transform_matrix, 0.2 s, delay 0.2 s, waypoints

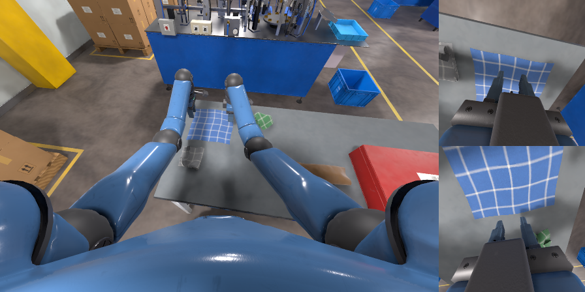R 680 -66 899, 4 -1 -100, 99 -13 4, 36. L 709 156 901, 3 -1 -100, 99 -14 3, 35. Base. Head 0 58. Camera 100 0 1517, 53 0 -85, 0 -100 0
right matrix: 0.134 0.990 0.038 0.680 0.991 -0.134 -0.012 -0.066 -0.007 0.039 -0.999 0.899; gripper: 0.036
left matrix: 0.138 0.990 0.028 0.709 0.990 -0.138 -0.006 0.156 -0.002 0.028 -1.000 0.901; gripper: 0.035
base: 0.000 0.000 0.000
head: -0.001 1.013

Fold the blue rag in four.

right matrix: 0.134 0.990 0.043 0.679 0.991 -0.133 -0.011 -0.066 -0.005 0.044 -0.999 0.877
left matrix: 0.138 0.990 0.028 0.709 0.990 -0.138 -0.006 0.156 -0.002 0.028 -1.000 0.881
head: 0.012 1.012
